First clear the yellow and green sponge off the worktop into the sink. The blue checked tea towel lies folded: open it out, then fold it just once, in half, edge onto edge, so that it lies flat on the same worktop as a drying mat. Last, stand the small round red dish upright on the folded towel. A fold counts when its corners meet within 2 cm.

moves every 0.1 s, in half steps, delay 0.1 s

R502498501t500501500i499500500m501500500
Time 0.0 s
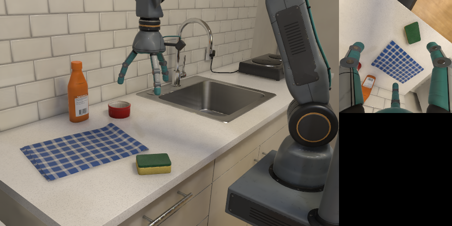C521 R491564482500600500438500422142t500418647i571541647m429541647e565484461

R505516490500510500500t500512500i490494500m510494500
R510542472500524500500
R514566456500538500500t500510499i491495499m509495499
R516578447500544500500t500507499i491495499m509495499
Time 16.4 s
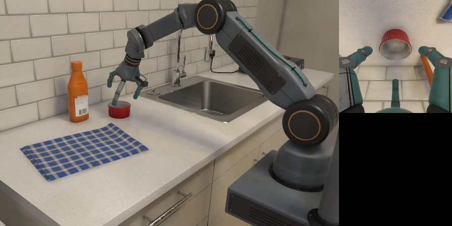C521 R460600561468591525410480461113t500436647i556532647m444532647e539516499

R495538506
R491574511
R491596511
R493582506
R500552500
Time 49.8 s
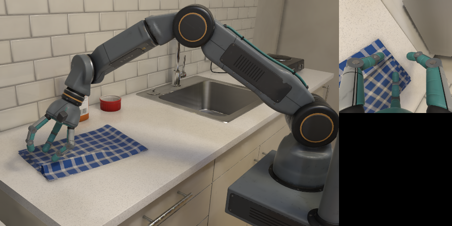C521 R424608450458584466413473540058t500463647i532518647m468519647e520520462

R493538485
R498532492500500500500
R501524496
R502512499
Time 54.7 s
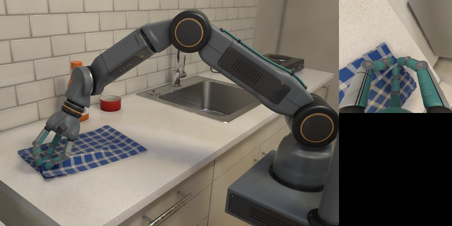C521 R424615448458584466413473541002t500489644i507504644m493504644e519523461

hold
R503498503
R502486508
R501464516
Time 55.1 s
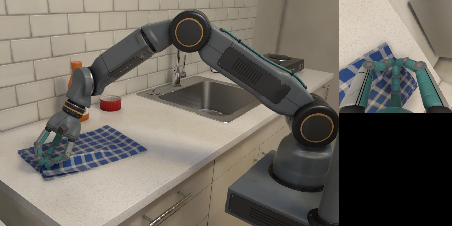C521 R424615449458584466413473541001t500490644i507504643m494505643e519523462

R499444525
R499434532
R500444527
R501464516
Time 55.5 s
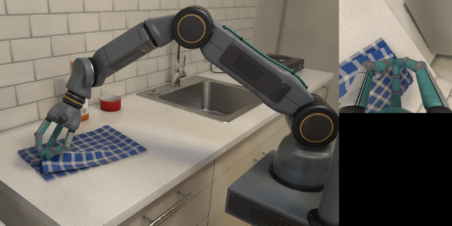C521 R424606453458584466413473541001t500490644i507504643m495505643e521519464

hold
hold
hold
R502496508
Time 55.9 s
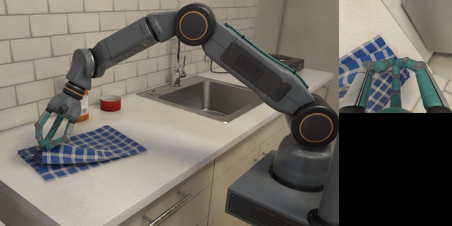C521 R424603454458584466413473541001t500490644i507504643m495505643e522519464

R497484539
R493470575499500502500
R489458603
R490454614
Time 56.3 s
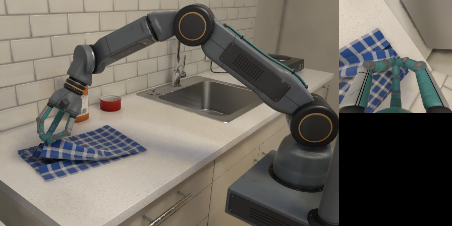C521 R423601461457584465413473541001t500490644i507504643m495505643e522519467

R491454616499500502500
R495456616499500502500
R503458616
R514460615499500502500
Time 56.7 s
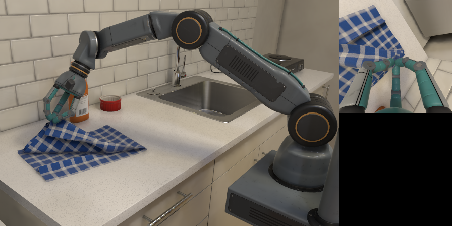C521 R421593481456583465413472541001t500490644i507504643m495505643e522524477

R524460614499500502500
R532462614497500503500
R540466613
R546468612499500504500
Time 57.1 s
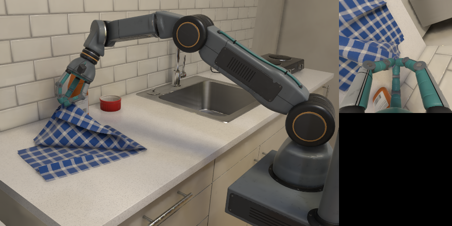C521 R425587501455582464414471542001t500490644i507504643m495505643e523528488

R554472609499500504500
R559476606
R566480603499500502500
R572486600499500502500
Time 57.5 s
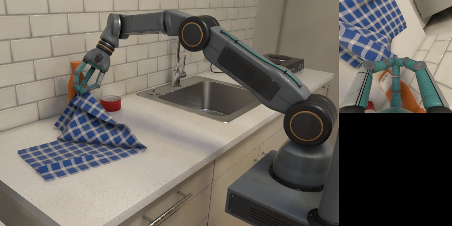C521 R434583519454581463414470542001t500490644i507504643m495505643e528529498

R579490595497500503500
R583494590
R588500586499500502500
R593506581499500502500
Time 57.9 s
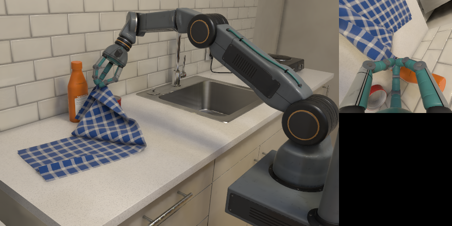C521 R447582535452579462415469543001t500490644i507504643m495505643e536528507

R598512575
R600516570499500502500
R602520563
R605524558499500502500
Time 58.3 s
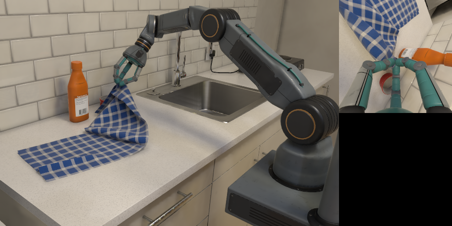C521 R464584548451578462416468543001t500490644i507504643m495505643e545524513

R609530549
R611532542498500501500
R612536533498500501500
R612538527
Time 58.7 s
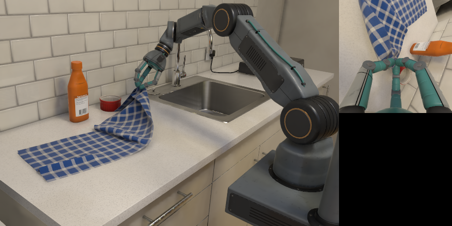C521 R482589557450577461416467543001t500490644i507504643m495505643e555520518

R615540520499500502500
R613542514
R606540506
R596540499
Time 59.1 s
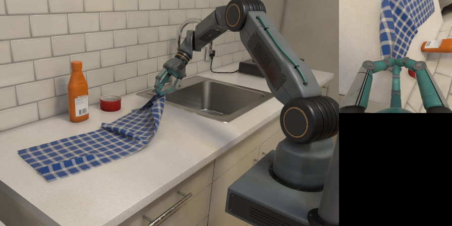C521 R501597560448576461417466544001t500490644i507504643m495505643e565516521

R588538488498500501500
R583536484
R580534480
R579536478500498500500
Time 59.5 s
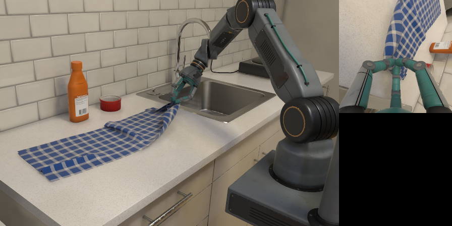C521 R516603558447575460417466544001t500490644i507503643m495505643e573513522

R579536476
R579536476498500501500
R578534475498500501500
R575534478
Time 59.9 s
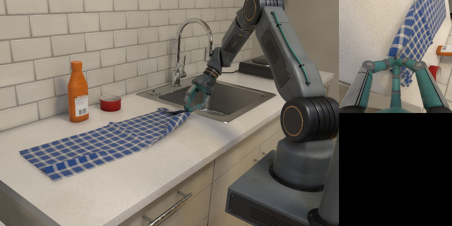C521 R530610554447575460417465544001t500490644i507503643m495505643e579511522

R552524485
R527512492
hold
Ri489495494
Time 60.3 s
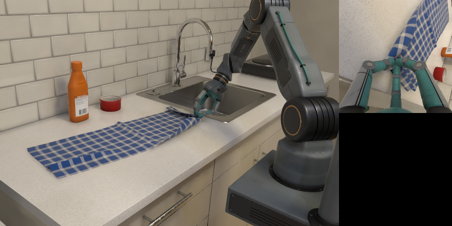C521 R538614552447574459417465544001t500490644i507503643m496506643e584511523

hold
R499498498
hold
Rt500509496
hold
R502496499499500502500
R504490501491500511500i489494493
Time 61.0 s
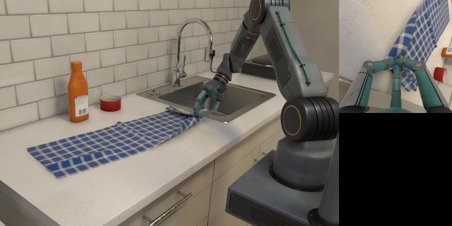C521 R538614552447574459417465544001t500490645i507503644m496506643e584511523

R509484503480498518500m509491493
R512480505474498525500
R512478505471498528500
R509478503471498529500t500509495
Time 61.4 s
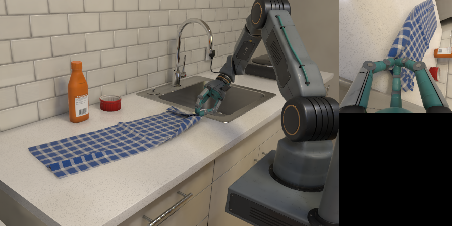C521 R539610552439561450421461548000t500490645i507503644m496506643e587516528

R509480502473498527500t500508496i490495494m508492494
R505486503t500498499i500501498m498498499
R504492501490500509500t500480502i518511503m480508503
Rt500472502i528517503m469515503
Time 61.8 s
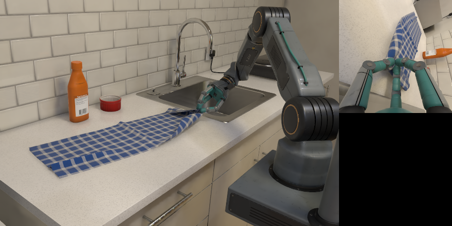C521 R540608552433548443426458552002t500488644i507503643m495505643e590522532

Rt500473502i527516503m472515503
hold
hold
hold
